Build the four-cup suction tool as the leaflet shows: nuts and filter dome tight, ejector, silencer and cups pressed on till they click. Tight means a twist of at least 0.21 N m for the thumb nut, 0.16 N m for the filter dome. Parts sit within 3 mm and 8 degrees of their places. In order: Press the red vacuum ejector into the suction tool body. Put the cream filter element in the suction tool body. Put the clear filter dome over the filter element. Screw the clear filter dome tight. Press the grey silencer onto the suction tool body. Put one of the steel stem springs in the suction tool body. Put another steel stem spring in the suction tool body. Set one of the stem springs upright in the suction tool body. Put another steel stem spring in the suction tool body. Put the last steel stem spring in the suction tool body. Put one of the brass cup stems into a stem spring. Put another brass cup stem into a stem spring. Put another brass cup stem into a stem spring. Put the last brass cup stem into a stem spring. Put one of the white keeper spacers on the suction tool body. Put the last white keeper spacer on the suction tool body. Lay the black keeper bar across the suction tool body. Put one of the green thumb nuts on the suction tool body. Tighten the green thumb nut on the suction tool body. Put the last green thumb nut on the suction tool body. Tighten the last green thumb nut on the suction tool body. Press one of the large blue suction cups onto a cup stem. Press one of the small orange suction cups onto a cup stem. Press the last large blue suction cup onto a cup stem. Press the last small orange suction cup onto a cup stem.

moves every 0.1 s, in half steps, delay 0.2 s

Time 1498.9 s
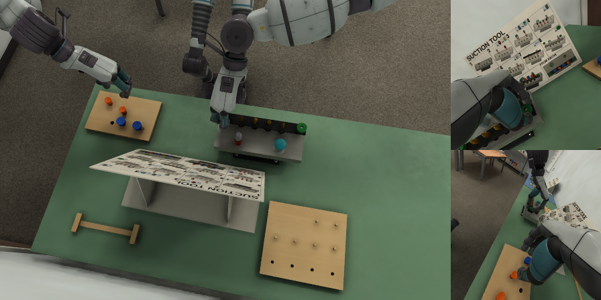C569 R407705385500600500594500465040t522528653i534589654m509588655e310659477 L490713366500600500525500597018t522462653i534424655m508423654e607628414

L500500500500526502500
L500500500500526502500
L500500500500526500500
L498500500500526500500t498475491i497514495m500508496
L498500500502526500500
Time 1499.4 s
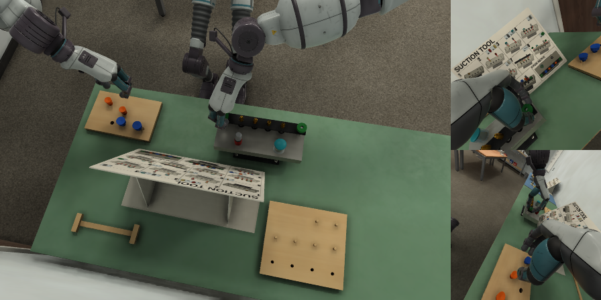C569 R407705385500600500594500465040t522528653i534589654m509588655e310659477 L490713366500600500545500589018t525462653i534423655m508423654e612631417

L498500500502526500500
L498500500500526500500
L498500500500524500500
L500500498500520500500t496475491
L498500498500516500500
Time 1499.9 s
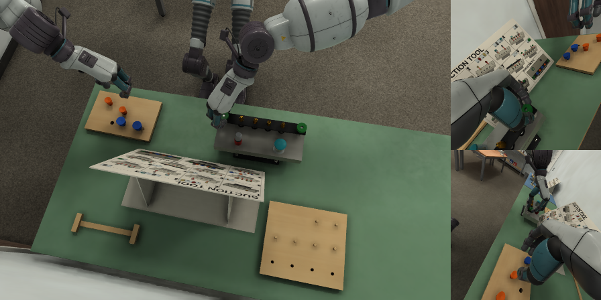C569 R407705385500600500594500465040t522528653i534589654m509588655e310659477 L490713366500600499563500578018t525462653i533423655m508423654e615633419

L498500500500512500500
L500500500502508500500
hold
Lt494475491
L498500500500502500500
